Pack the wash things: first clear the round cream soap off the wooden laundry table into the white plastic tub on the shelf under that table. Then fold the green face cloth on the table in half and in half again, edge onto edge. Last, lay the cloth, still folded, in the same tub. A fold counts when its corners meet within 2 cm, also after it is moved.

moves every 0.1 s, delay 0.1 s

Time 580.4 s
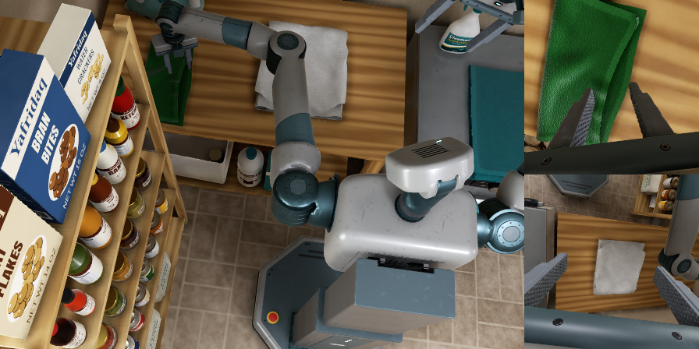C568 R613741429469595504406469511128e701724406 L450867483499600503596500529052e530797453

L498498443498523500500
L498498449498520500500
L499498461498515500500
L500498476
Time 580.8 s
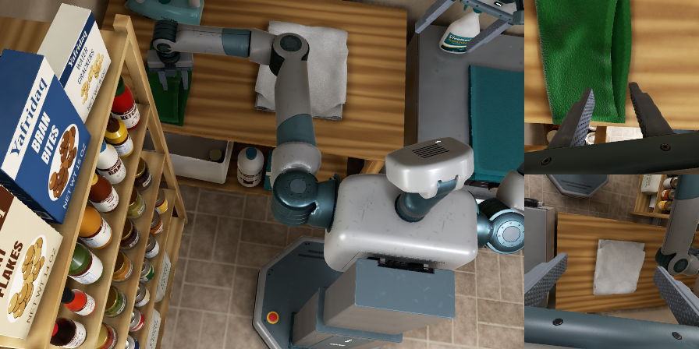C568 R613741429469595504406469511128e701724406 L448867466499600501600501505052e532799453

L500499488499505500500
hold
hold
hold
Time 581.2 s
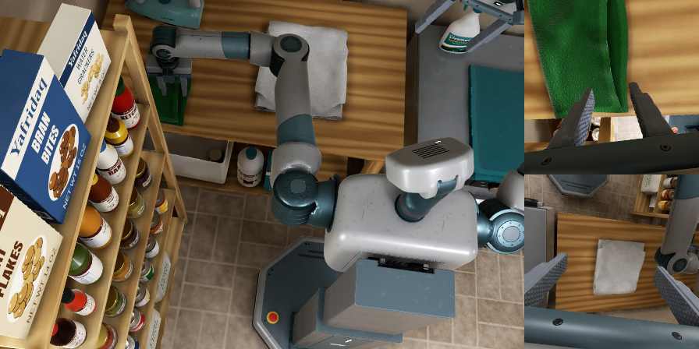C568 R613741429469595504406469511128e701724406 L448867462499600500600501499052e532800452

hold
L500499501500495500540
L499500503500489500540
L498502506500483500540
